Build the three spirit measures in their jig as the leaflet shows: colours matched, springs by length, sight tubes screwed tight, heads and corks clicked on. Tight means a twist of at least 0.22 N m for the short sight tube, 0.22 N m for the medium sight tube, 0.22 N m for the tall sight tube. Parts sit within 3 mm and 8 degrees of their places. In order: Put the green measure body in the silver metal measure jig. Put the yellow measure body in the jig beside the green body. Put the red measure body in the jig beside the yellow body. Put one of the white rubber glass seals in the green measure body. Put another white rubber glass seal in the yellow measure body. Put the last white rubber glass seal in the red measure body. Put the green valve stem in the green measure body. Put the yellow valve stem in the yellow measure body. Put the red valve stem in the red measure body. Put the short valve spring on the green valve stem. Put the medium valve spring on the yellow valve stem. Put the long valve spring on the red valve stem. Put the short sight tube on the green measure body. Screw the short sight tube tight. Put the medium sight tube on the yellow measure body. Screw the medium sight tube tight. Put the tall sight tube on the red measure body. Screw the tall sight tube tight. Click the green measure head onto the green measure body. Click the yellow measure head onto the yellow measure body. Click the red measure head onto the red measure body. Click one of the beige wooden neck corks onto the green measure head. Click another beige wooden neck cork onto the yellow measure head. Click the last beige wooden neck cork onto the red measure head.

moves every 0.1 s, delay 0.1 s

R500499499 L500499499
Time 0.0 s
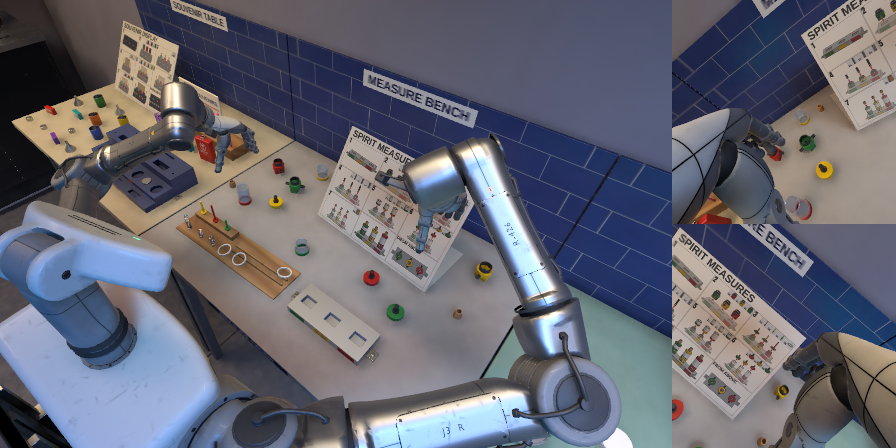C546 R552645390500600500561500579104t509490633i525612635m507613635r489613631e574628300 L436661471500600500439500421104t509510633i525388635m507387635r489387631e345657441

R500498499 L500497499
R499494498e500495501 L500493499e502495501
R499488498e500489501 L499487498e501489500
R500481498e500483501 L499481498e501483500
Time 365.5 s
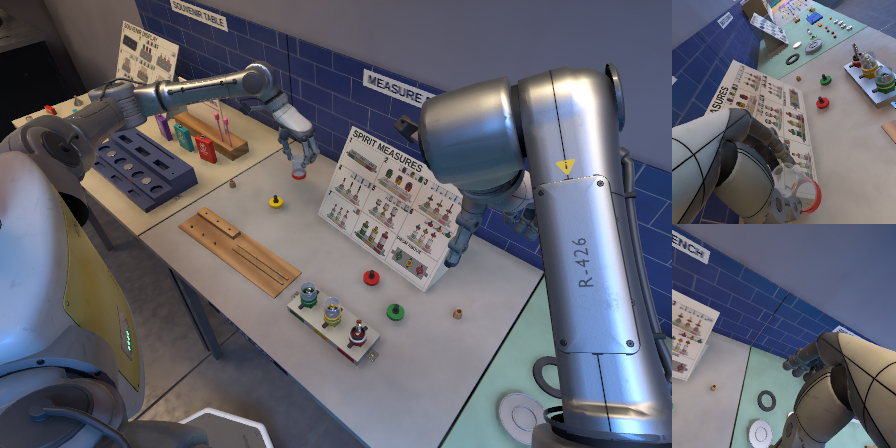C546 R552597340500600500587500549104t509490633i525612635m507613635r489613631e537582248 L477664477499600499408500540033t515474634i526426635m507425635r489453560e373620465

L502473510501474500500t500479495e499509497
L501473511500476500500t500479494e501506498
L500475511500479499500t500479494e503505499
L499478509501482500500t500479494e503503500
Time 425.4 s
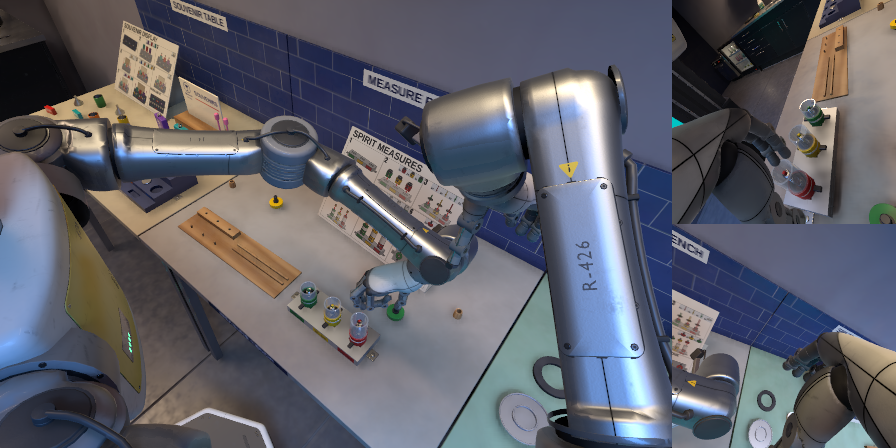C546 R552597340500600500587500549104t509490633i525612635m507613635r489613631e537582248 L528683371499600500600501498059t512487634i526411635m507411635r489457571e479605399

L508499505500481500500
L508499504500481499500
L508499504500481499500
L508499505500481499500
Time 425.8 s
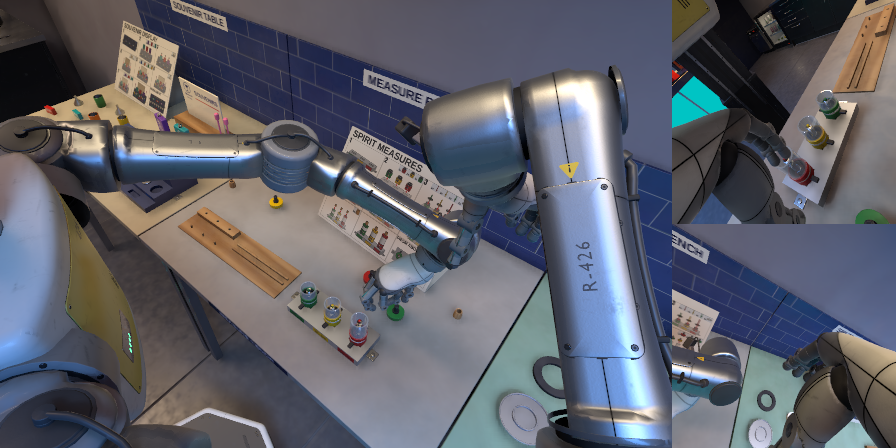C546 R552597340500600500587500549104t509490633i525612635m507613635r489613631e537582248 L533683373499600500596501526059t512487634i526411635m507411635r489457571e479606397

L507499505500481500500
L507499505500481500500
L507499504500481499500
L507499504500482499500e500500493
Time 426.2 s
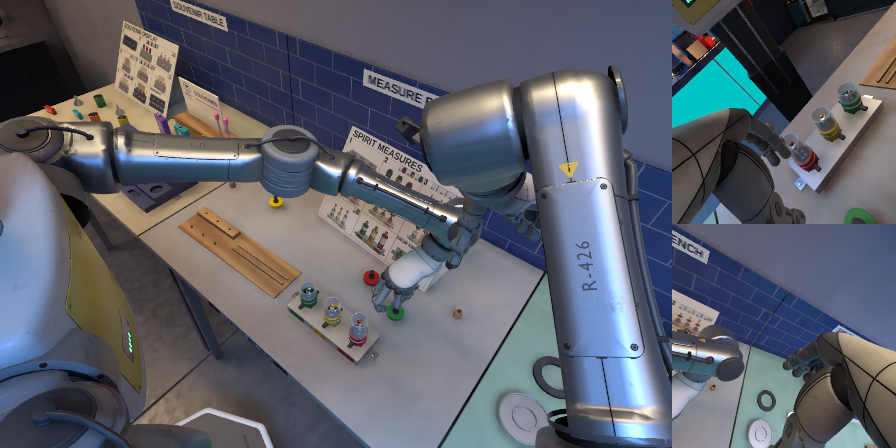C546 R552597340500600500587500549104t509490633i525612635m507613635r489613631e537582248 L537684375499600500586501552059t512487634i526411635m507411635r489457571e479607396

L504498504500485499500
L502498503500489499500
L500498501
L498498501500498500500
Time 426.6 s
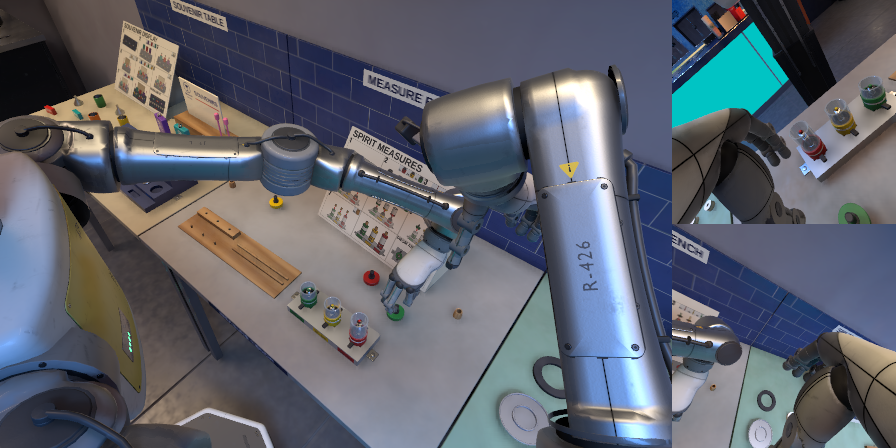C546 R552597340500600500587500549104t509490633i525612635m507613635r489613631e537582248 L540684376500600500572500569059t512487634i526411635m507411635r489457571e479607397

hold
hold
hold
hold
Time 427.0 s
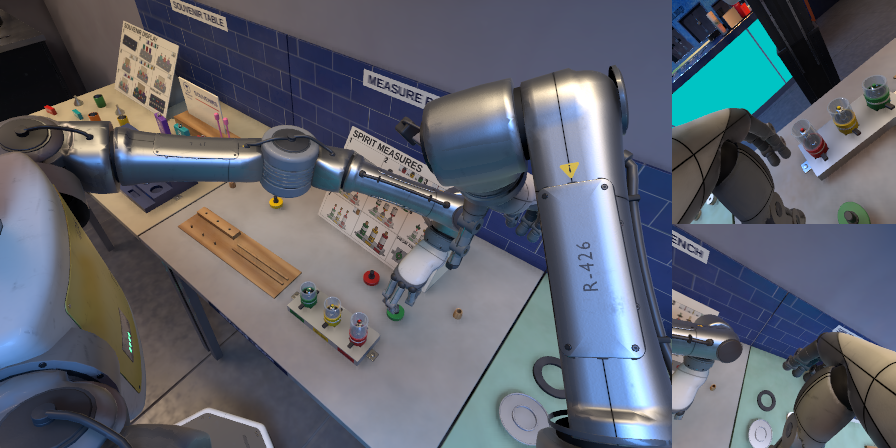C546 R552597339500600500587500549104t509490633i525612635m507613635r489613631e537582248 L541684376500600500571500570059t512487634i526411635m507411635r489457571e479607396

B497501500
B488506500
B474514500
B462521500
B458523501
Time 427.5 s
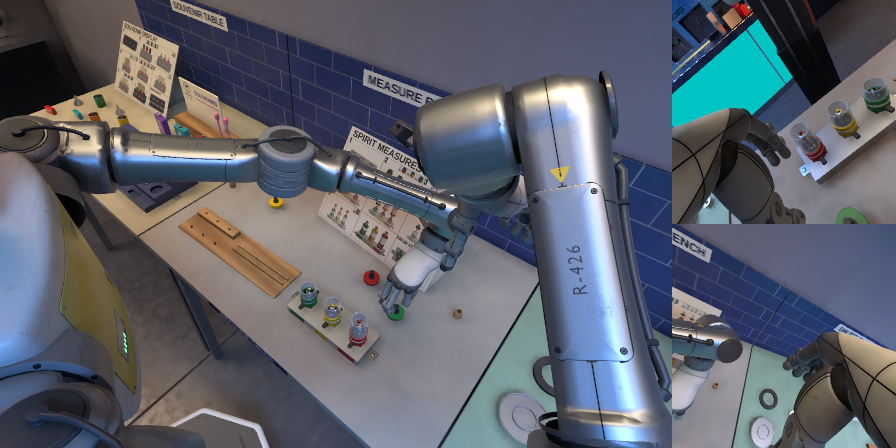C546 R549598339499600500587501549104t509490633i525612635m507613635r489613631e532582248 L537685376499600500571501570059t512487634i526411635m507411635r489457571e474607396

B462521501
B473515501
L502503499 B487507500
L506504499
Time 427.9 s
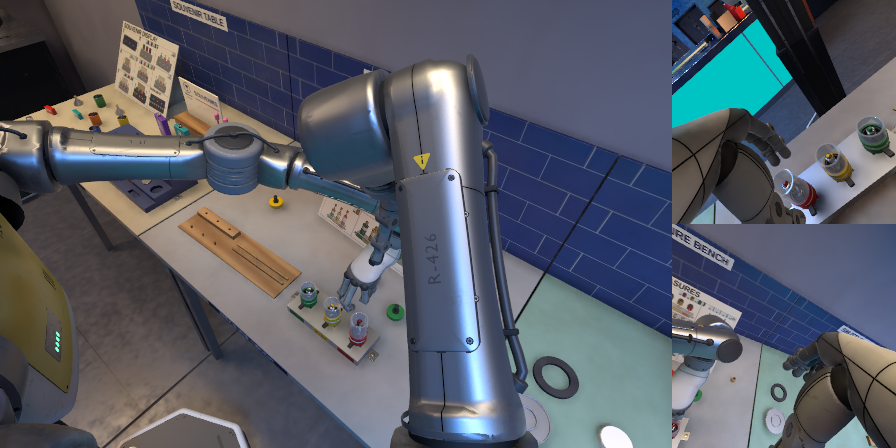C546 R526595340501600500587499549104t509490633i525612635m507613635r489613631e515582248 L515682376501600500571500570059t512487634i526411635m507411635r489457571e456607396

hold
hold
hold
hold
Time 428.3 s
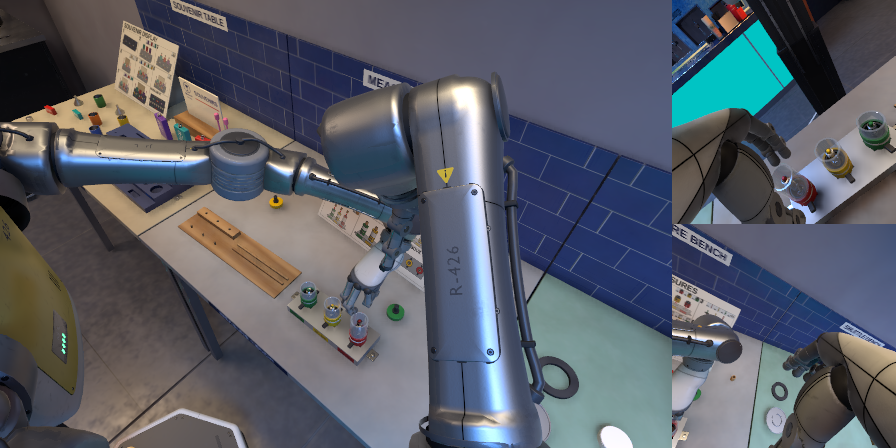C546 R531598339499600500587501549104t509490633i525612635m507613635r489613631e514582248 L519685376499600500571501570059t512487634i526411635m507411635r489457571e456607395

hold
hold
hold
hold
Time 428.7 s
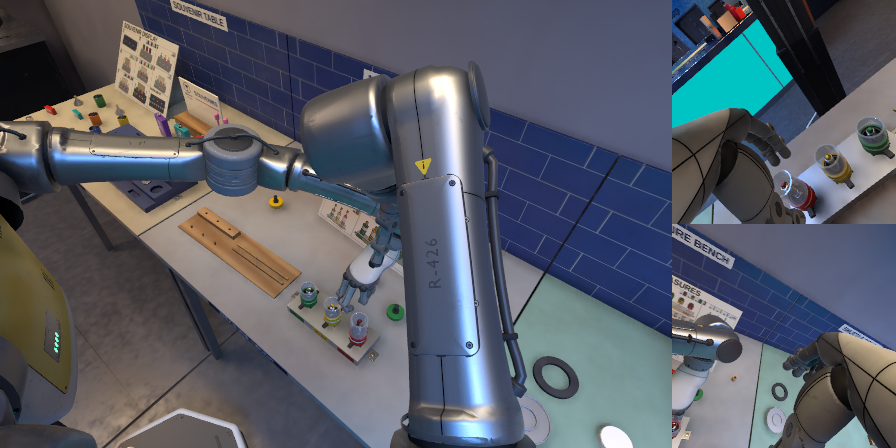C546 R528597340500600500587500549104t509490633i525612635m507613635r489613631e514582248 L516683376500600500571500570059t512487634i526411635m507411635r489457571e456607396

L496497500
L496491501500496500500
L498485502500492500500
L502486504500487499500
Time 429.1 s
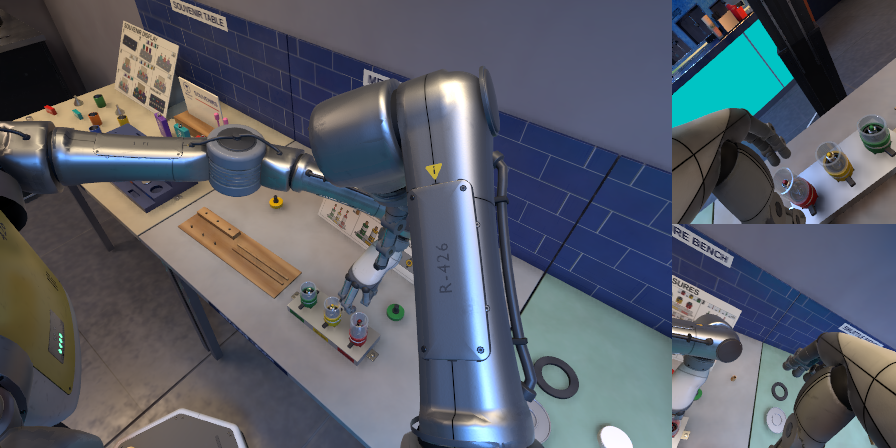C546 R529597339500600500587500549104t509490633i525612635m507613635r489613631e514582248 L517683376499600500570501572059t512487634i526411635m507411635r489457571e456606397

L505490504500484499500
L506495504500482500500
L506497504499481500500
L505499504499480500500e495498511
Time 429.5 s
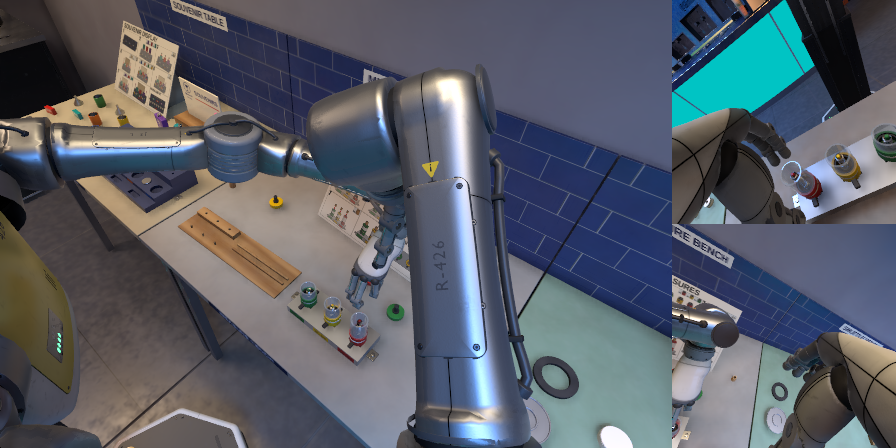C546 R529597340500600500587500549104t509490633i525612635m507613635r489613631e514582248 L520679377500600500553500585059t512487634i526411635m507411635r489457571e454604403

L505499504500480499500
L506500504500480499500
L506501504499481499500
L507501504499481499500
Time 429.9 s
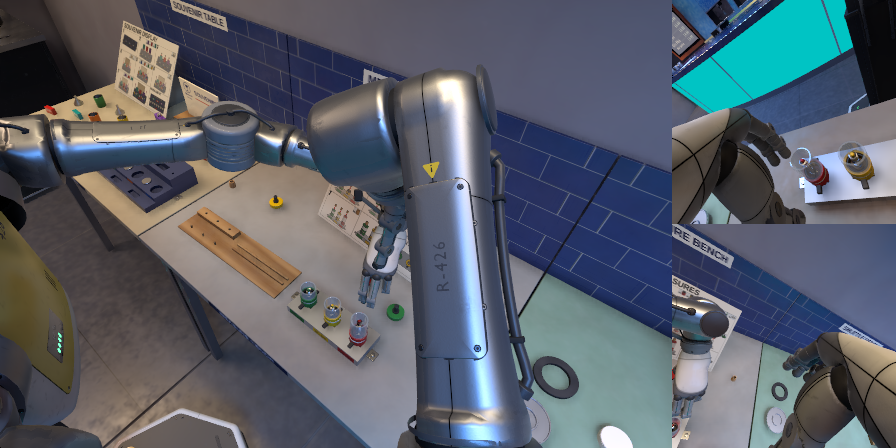C546 R529597339500600500587500549104t509490633i525612635m507613635r489613631e514582248 L524679379499600500527500596059t512487634i526411635m507411635r489457571e452603410

L507501505500480499500
L506502505500480500500
L506502505500481499500e496497509
L506502504500481499500
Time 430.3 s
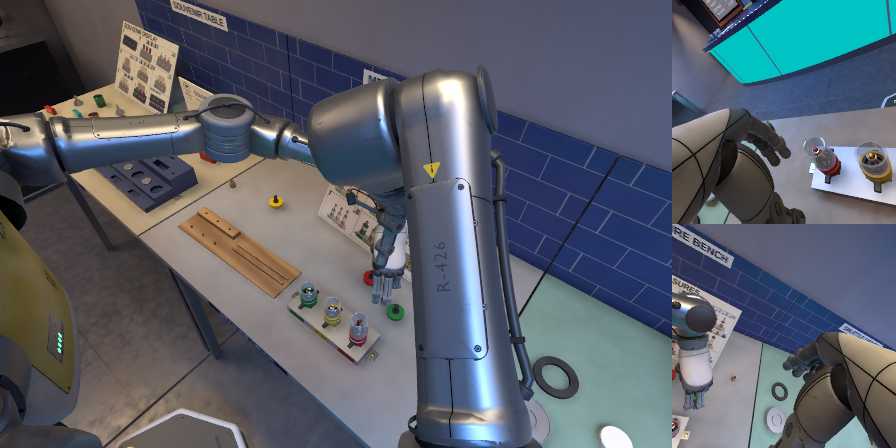C546 R529597339500600500587500549104t509490633i525612635m507613635r489613631e514582248 L528680380499600500499500600059t512487634i526411635m507411635r489457571e449603416

L507502504500481499500
L507503504500481499500
L507503504500480499500
L507504504500480499500
